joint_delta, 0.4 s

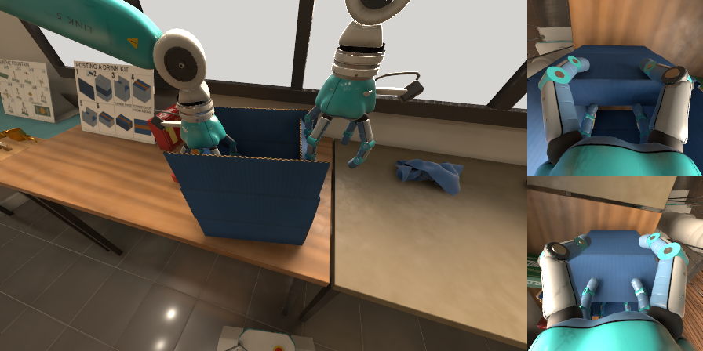R joints 97 30 -110 91 -78 55 120, 445 -88 242, 0 -1 -100, -69 73 0, 84, tips 0 -49 123, 49 0 123, 0 48 123, -47 0 123. L joints 76 38 -98 89 -97 61 112, 453 159 167, 1 -1 -100, 72 69 0, 87, tips 0 51 123, 52 0 122, 0 -50 123, -48 0 122. Torso joints 639. Base. Head 6 44. Camera 158 9 437, 72 7 -69, 10 -99 0

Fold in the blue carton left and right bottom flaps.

R496484502485500500502504t500500500i500500500m500504500r495500501 L500498501497502500499497t500498500i495500501m500500500r499500501 B500500500
